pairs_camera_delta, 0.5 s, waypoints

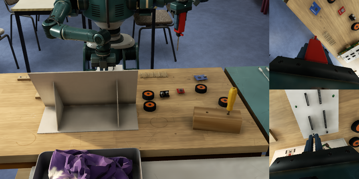R -143 -54 1483, 0 84 54, 100 -3 5, 8. L 233 -335 1611, 0 84 54, -79 33 -52, 42. Base. Camera 844, 0 -84 -54

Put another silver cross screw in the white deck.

R: position x=+0 y=+7 z=+5 rotation rx=-0.1 ry=+0.1 rz=-0.2 grip=-3 | L: position x=+0 y=-1 z=+0 grip=-10 | base forward=+0 left=+0 turn_left=+0.0
